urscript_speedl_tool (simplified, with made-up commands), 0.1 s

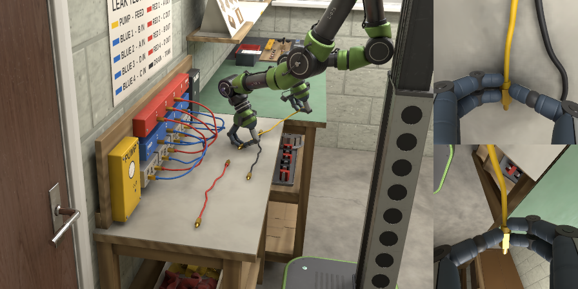R 367 692 1969, 19 88 44, -51 -30 81, 4, tips 0 -11 126, 12 10 131, -12 10 131. L 113 753 1715, -5 100 3, 83 6 -55, 6, tips 0 12 126, 12 -11 129, -12 -12 129. Base. Camera 1614, 1 40 92, 100 -2 0

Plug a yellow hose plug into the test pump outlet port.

right: speedl(in_tool([0.000, 0.000, 0.000, 0.00, 0.00, 0.00]), a=5)
right: rq_move(255)
right: set_thumb([0.000, 0.000, 0.000])
right: set_index([0.000, 0.000, 0.000])
right: set_middle([0.000, 0.000, 0.000])
left: speedl(in_tool([0.009, 0.005, -0.058, 0.00, 0.00, 0.00]), a=5)
left: rq_move(255)
left: set_thumb([0.000, 0.000, 0.000])
left: set_index([0.000, 0.009, -0.003])
left: set_middle([0.000, 0.000, 0.000])
set_base([0.000, 0.000, 0.00])
